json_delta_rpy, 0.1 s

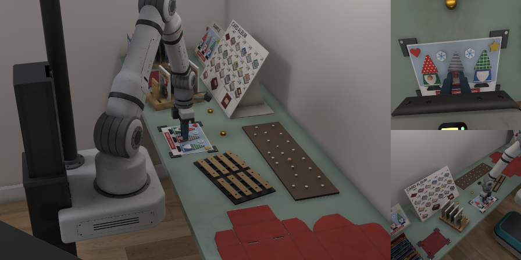R 349 376 21, 1 0 -100, 0 -100 0, 16. Base. Camera -108 -1360 1035, 24 84 -48, 96 -28 0

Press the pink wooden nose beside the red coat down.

{"arm": {"position": {"x": 0.0, "y": 0.0, "z": 4.0}, "grip": 0.00}}
